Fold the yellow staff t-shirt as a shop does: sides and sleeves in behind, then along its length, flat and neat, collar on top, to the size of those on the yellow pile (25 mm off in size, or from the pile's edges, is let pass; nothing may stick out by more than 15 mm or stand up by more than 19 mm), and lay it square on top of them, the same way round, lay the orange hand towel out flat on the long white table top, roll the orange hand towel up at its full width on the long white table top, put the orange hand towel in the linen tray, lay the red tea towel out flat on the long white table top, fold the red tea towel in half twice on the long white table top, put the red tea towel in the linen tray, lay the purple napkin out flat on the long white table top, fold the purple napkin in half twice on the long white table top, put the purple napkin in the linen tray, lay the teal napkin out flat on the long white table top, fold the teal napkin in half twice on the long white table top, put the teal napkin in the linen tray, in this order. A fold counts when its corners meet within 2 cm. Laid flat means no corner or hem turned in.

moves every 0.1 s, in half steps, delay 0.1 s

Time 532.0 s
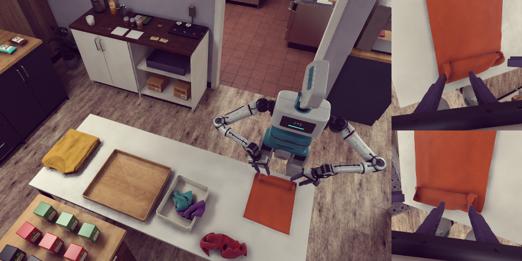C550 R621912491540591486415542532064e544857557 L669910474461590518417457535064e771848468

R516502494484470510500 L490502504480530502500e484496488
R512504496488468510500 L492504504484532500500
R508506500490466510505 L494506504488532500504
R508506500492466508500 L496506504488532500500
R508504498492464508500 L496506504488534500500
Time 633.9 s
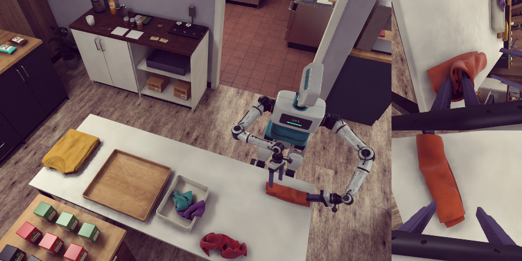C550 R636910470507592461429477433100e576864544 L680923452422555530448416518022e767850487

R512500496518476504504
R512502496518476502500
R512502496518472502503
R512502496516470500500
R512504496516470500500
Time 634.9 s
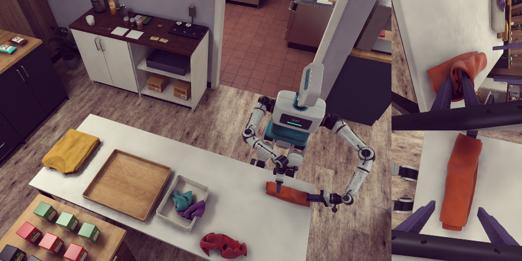C550 R642911468517598494467500406107e592860534 L680923452422555530448416518022e767850487

hold
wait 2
R500500500500500500497
hold
hold
R502524498500500500503
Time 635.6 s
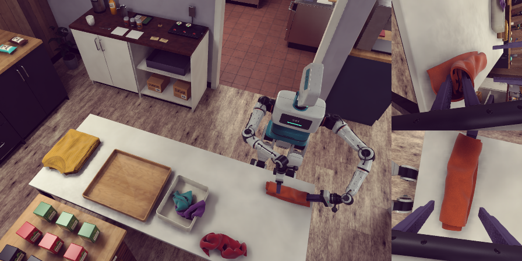C550 R642911468517598494467500406109e591860534 L680923452422555530448416518022e767850487

R504548496500500500504
R504558494e504522500
R502556494
R502548496
R502540498
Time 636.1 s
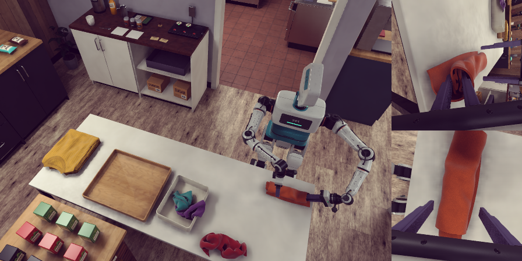C550 R643924467517598494467500406113e592866534 L680923452422555530448416518022e767850487

R502534500
R502530500
R502518500
R500506500
hold
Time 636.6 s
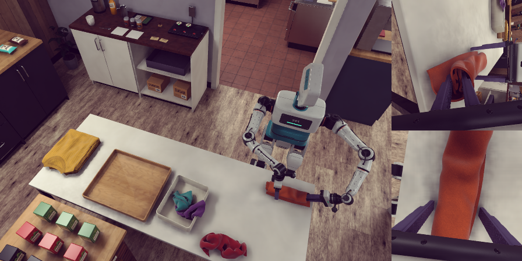C550 R643931467517598494467500406113e593869534 L680923452422555530448416518022e767850487

R500500500500500500487
R500500500
hold
hold
hold
hold
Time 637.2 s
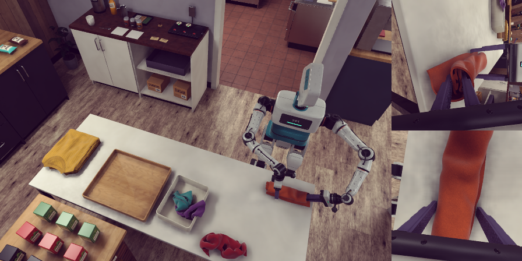C550 R643931467517598494467500406100e593869534 L680923452422555530448416518022e767850487

R500500500500500500490
R500500502500500500490
R500500502500500500496
hold
hold
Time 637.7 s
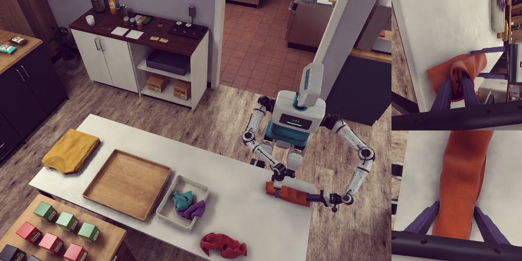C550 R643931467517598494467500406086e593869535 L680923452422555530448416518022e767850487

hold
R500500500500500500490
R500500500500500500490
R500500502500500500497
hold
hold
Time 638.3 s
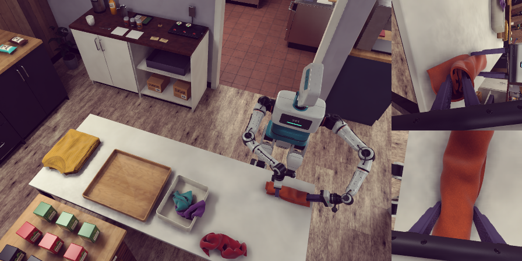C550 R643931467517598494467500406073e592869535 L680923452422555530448416518022e767850487

hold
R500500500500500500490
R502500500500500500490
R502500500500500500496
hold
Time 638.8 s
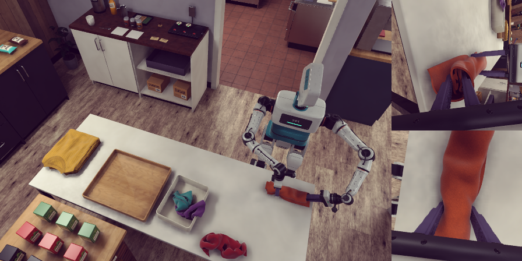C550 R643931467517598494467500406063e593869535 L680923452422555530448416518022e767850487

hold
hold
R500500500500500500490
R500500502500500500490
R500500502500500500496
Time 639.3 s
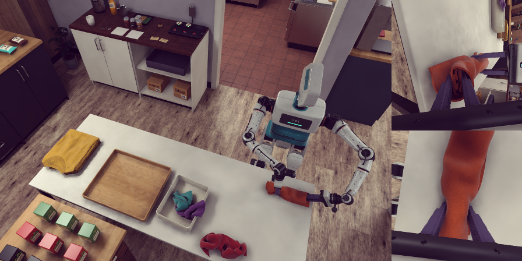C550 R643931468517598494467500406050e592869535 L680923452422555530448416518022e767850487

hold
R500502500500500500490
R500502500500500500490
R500502502500500500494
hold
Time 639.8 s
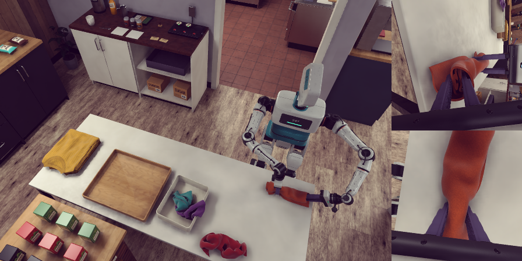C550 R643931468517598493467499406036e592870535 L680923452422555530448416518022e767850487

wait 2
R498502500
R490500504
R482498506
R480498508
R478498508
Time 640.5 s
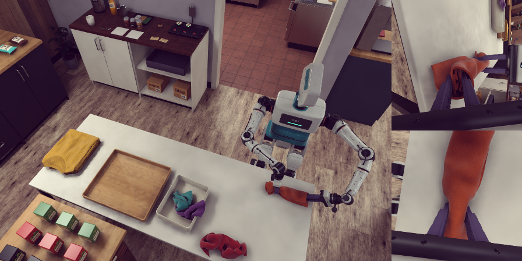C550 R641930469517598493467499406036e589870536 L680923452422555530448416518022e767851487

R476498508
R472500510
R470500510
R472500510
R474500510
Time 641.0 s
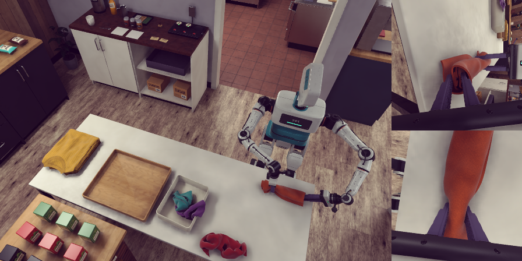C550 R634930471517598493467499406035e584870540 L680923452422555530448416518021e767851487

R474500510
R474500510e480492512
R472500510
R472500510
R474500510
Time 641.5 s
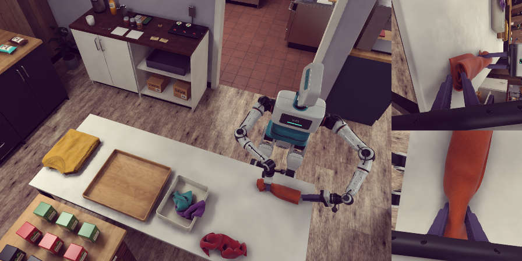C550 R627930474517598493467499406035e578870544 L680923452422555530448416518021e767850487

R472500510
R476500510
R484500506
hold
hold
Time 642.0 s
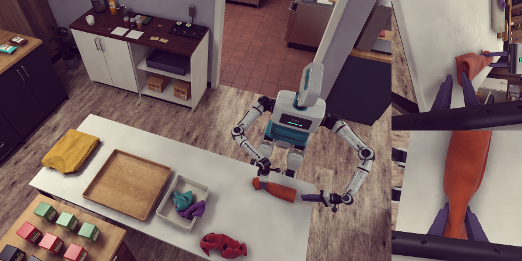C550 R621930477517598494467499406035e575870547 L680923452422555530448416518021e767850487

hold
R500502500500500502521 L502486498498502500500
R500500500500500502540 L506474496494504502500
R500500500500500500540 L508470496492506504500
R500500500500500500540 L508470498494506504500
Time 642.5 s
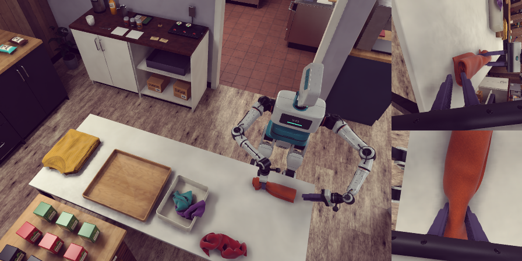C550 R621930477516598494467499406044e575870547 L681919452422555530450416522021e768848488

R500500500500500500540 L508470496494504502500
R500500500500500500538 L506472498494504502500
L504482498
L502494500498502500500
L500500500
